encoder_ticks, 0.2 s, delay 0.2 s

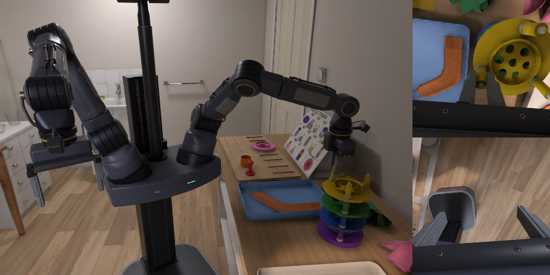R joints 3 9 -8 96 -19 73 -5, 411 -344 1098, 0 0 -100, 0 -100 0, 110. L joints -14 57 -79 73 44 74 12, 514 444 984, 0 0 -100, 91 -40 0, 14. Torso joints 549. Base. Camera 1019 -336 1410, -82 46 -34, 50 87 -3
2079,2146,1961,3135,1828,2880,1990,110,1892,2700,1148,2874,2551,2890,2183,14,549,0,0,2048

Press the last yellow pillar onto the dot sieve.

2079,2148,1961,3134,1828,2881,1990,110,1897,2709,1158,2878,2557,2876,2182,0,549,0,0,2048
